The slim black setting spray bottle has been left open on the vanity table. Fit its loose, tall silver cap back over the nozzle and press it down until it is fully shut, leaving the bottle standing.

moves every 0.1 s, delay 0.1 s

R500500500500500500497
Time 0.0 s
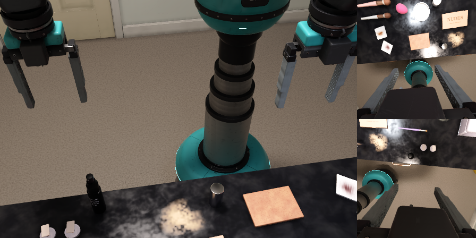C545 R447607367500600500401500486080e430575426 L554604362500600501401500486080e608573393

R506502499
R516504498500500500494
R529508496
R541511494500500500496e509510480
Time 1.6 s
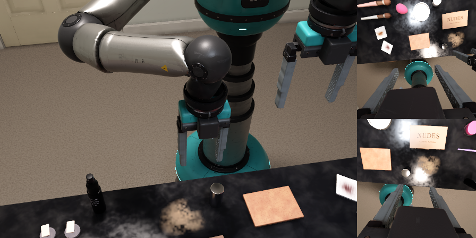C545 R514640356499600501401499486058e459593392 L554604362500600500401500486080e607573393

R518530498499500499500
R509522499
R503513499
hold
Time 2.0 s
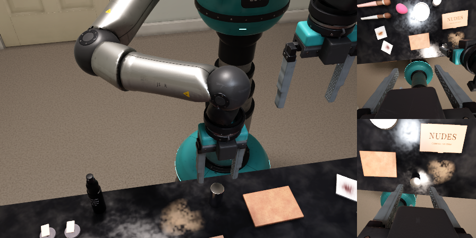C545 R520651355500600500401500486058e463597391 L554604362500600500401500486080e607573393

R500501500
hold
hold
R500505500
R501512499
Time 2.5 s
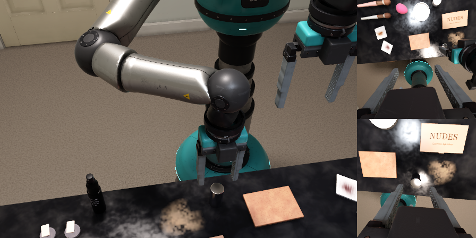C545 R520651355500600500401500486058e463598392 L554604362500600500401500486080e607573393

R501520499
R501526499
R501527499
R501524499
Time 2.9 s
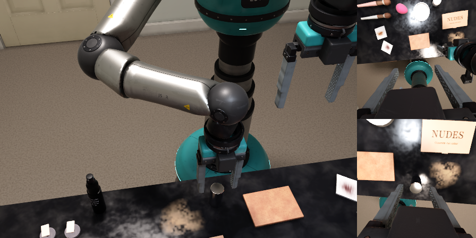C545 R520661355500600500401500486058e464602393 L554604362500600500401500486080e607573393

R501518500
R500512500
R500507500
R500503500
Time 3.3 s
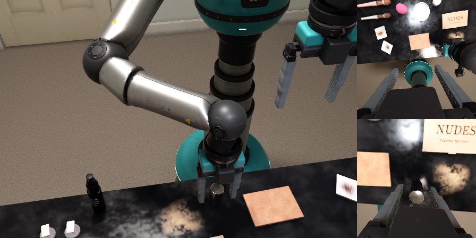C545 R520668354500600500401500486058e465605393 L554604362500600500401500486080e607573393

hold
R500500500500500500460
R500500500500500500460
R500500500500500500460
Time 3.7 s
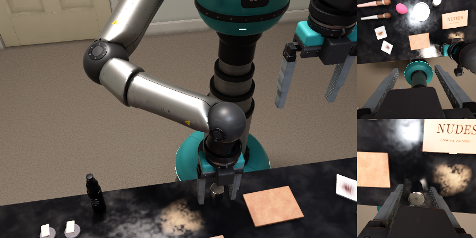C545 R520668354500600500401500486057e465605393 L554604362500600500401500486080e607573393

R500500500500500500460
R500500500500500500462
hold
hold
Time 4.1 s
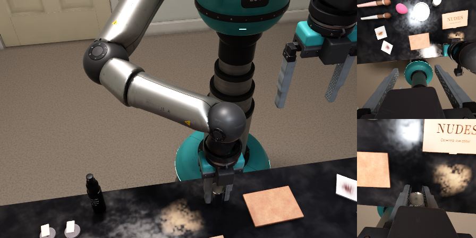C545 R520668354500600500401500486028e465605393 L554604362500600500401500486080e607573393

hold
R499491500
R497480500
R492469499e491483498
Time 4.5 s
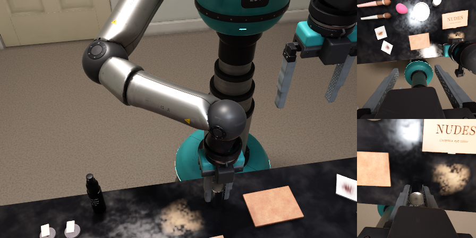C545 R520665354500600500401500486028e464604393 L554604362500600501401500486080e607573393

R486462499
R477460499
R470462499
R464466498
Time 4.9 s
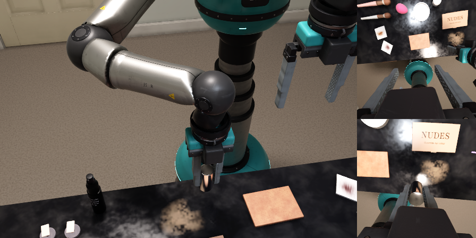C545 R512649354500600500401500486028e459596394 L554604362500600501401500486080e608573393

R460471498
R457475499
R455478499
R454482498
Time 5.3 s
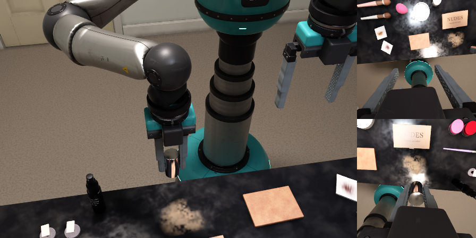C545 R492636354500600500401500486028e445587402 L554604362500600501401500486080e608573393

R452485497
R452488497
R452490497
R456495497
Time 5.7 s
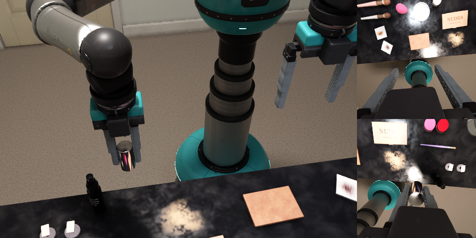C545 R474631353500600500401500486028e439584409 L554604362500600500401500486080e608573393

R462499497
R471505498
R479509499
R489512500
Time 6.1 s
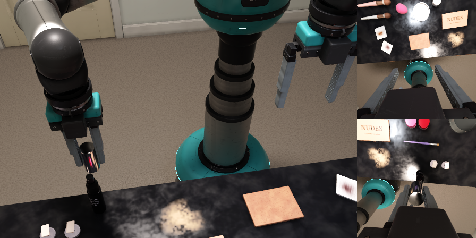C545 R457632352500600500401500486028e435581415 L554604362500600500401500486080e608573393

R497511500
R500507500
hold
hold
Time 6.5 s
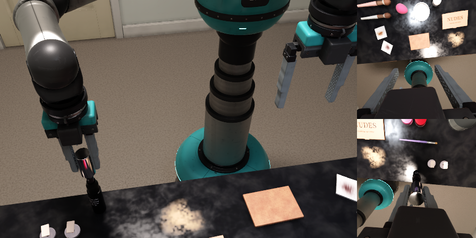C545 R457635352500600500401500486028e435582416 L554604362500600500401500486080e608573393

hold
R501502500
R501505499
R501511499
R500515500
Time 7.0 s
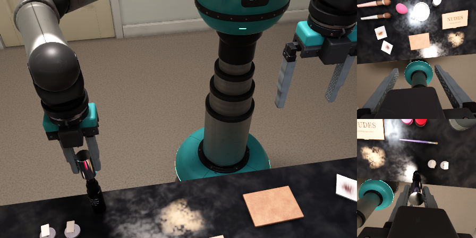C545 R457637352500600500401500486028e435583416 L554604362500600500401500486080e608573393

R500515501
R500513500
R500510500
R500507500
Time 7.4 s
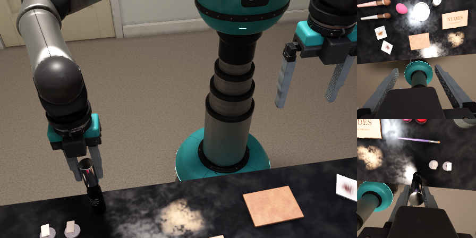C545 R457643352500600500401500486028e435584416 L554604362500600500401500486080e608573393

hold
hold
hold
R499502500
R499505501
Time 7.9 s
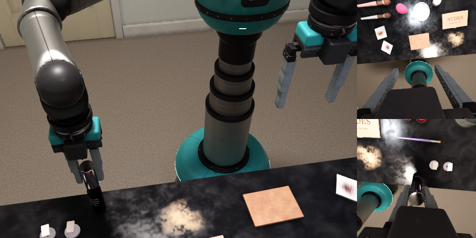C545 R457644352500600500401500486028e435584416 L554604362500600500401500486080e608573393

R499508501
R500510501
R500512500
R500513500
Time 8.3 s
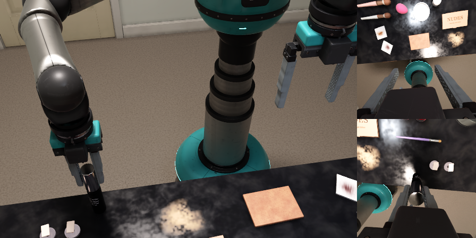C545 R457647352500600500401500486028e435585416 L554604362500600500401500486080e608573393

R500512500e501500498
R500509501
R500508501
R500509501
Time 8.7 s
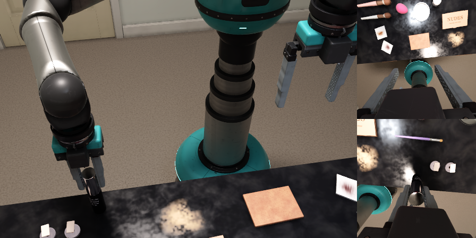C545 R457649352500600500401500486028e435585416 L554604362500600500401500486080e608573393

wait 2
R500504501
R500499501
R500495501
R500491500
hold
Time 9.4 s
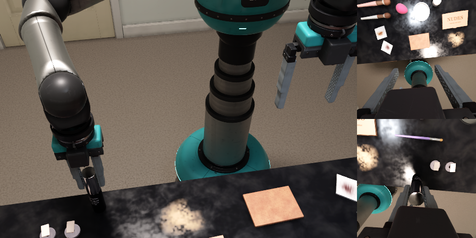C545 R457648352500600500401500486028e435584416 L554604362500600501401500486080e608573393

hold
hold
R500502500
R500504500
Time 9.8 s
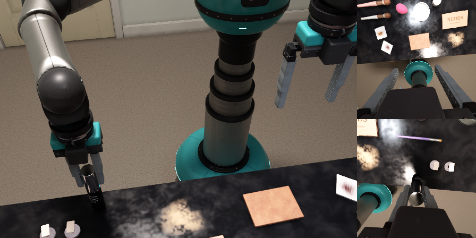C545 R457648352500600500401500486028e435584416 L554604362500600500401500486080e608573393

R500505500
R500504500
R500503500
R500502500500500500530
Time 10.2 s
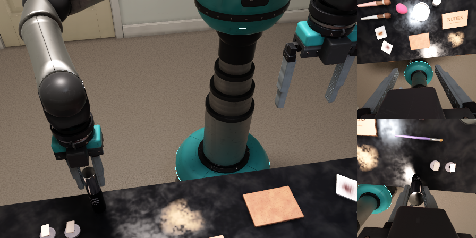C545 R457649352500600500401500486028e435585416 L554604362500600500401500486080e608573393

hold
hold
hold
hold
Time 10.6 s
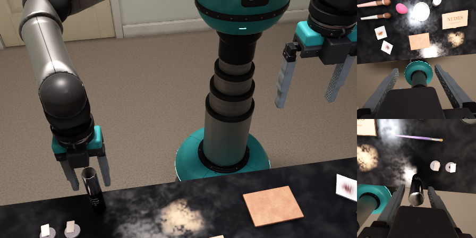C545 R457650352500600500401500486058e435585416 L554604362500600500401500486080e608573393

hold
R500498500
R500490500
R500480499
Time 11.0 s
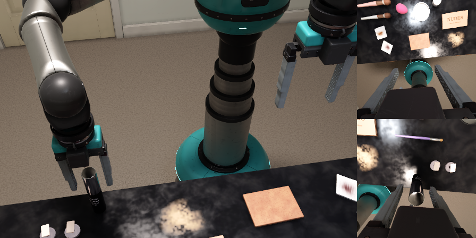C545 R457648352500600500401500486058e435584416 L554604362500600501401500486080e608573393

R500469500
R500460500
R500457500
R500459500
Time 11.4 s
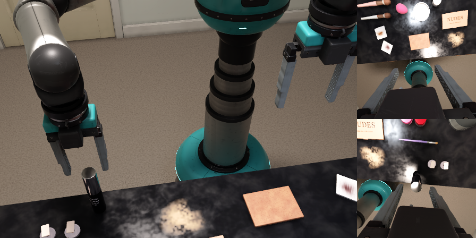C545 R457632352500600500401500486058e435581416 L554604362500600500401500486080e608573393

R500469500
R500479500
R500490500
R500497500
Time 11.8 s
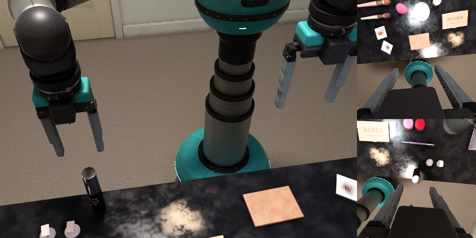C545 R457622352500600500401500486058e435579414 L554604362500600500401500486080e608573393

hold
hold
hold
hold
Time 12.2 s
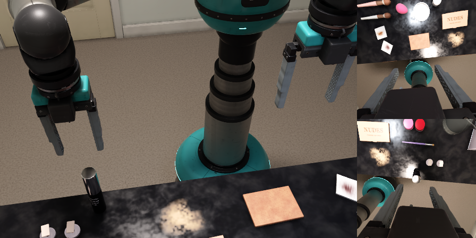C545 R457622352500600500401500486058e435579414 L554604362500600500401500486080e608573393

hold
hold
hold
hold
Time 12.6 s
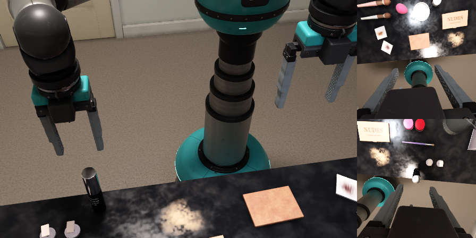C545 R457622352500600500401500486058e435579414 L554604362500600500401500486080e608573393

done
